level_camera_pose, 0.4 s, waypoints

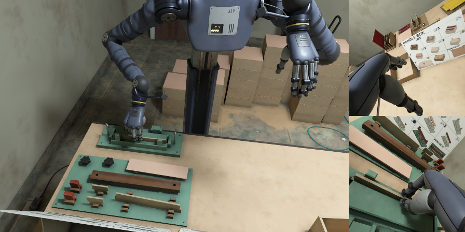R -121 847 854, 1 100 -4, -23 -4 -97, 0, tips 16 38 124, 25 52 126, 6 54 125, -10 43 56, -22 41 51. L 338 439 684, 0 100 0, -14 0 99, 96, tips 15 12 123, 21 -106 124, 4 -106 125, -13 -107 122, -28 -104 102. Base. Camera 902, 2 65 76, 100 -3 0
R470712463501600496477496403000t500500500i500500500m500500500r500500500l500500500 L585610421500600500486500599096t500500500i500500500m500500500r500500500l500500500 B500500500

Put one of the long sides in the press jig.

R470712464500600496477496403005t500496500i500504501m500503500 L584610421
